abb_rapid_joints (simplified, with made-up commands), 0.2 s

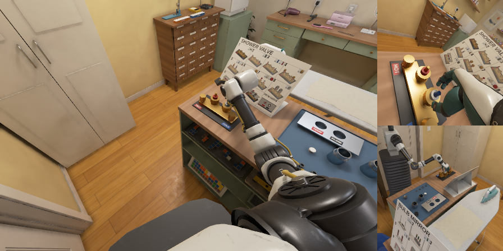R joints 23 34 89 17 -78 30, 530 -486 104, 3 2 -100, 86 -52 1, 39, tips 15 20 125, 24 74 125, 6 74 125, -10 41 59, -21 39 53. Torso joints 405. Base. Head -25 50. Camera 66 -38 643, 57 -27 -77, -42 -91 0
MoveAbsJ [22.6,34.2,89.3,16.7,-77.7,29.8], v10, fine, tool0;
g_MoveTo 39.3;
Set_thumb [14.9,20.0,124.5];
Set_index [24.4,74.2,125.5];
Set_middle [6.1,74.4,125.2];
Set_ring [-9.8,41.1,59.2];
Set_little [-21.5,39.4,52.9];
Set_torso [405.0];
Set_base [0.0,0.0,0.0];
Set_head [-25.0,50.0];

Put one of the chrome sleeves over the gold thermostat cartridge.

MoveAbsJ [25.6,35.0,91.1,17.0,-83.2,28.8], v150, fine, tool0;
g_MoveTo 40.7;
Set_thumb [15.0,18.5,124.5];
Set_index [24.2,74.1,125.4];
Set_middle [6.1,74.2,125.2];
Set_ring [-9.8,39.3,63.4];
Set_little [-20.8,39.3,56.0];
Set_head [-24.9,50.0];
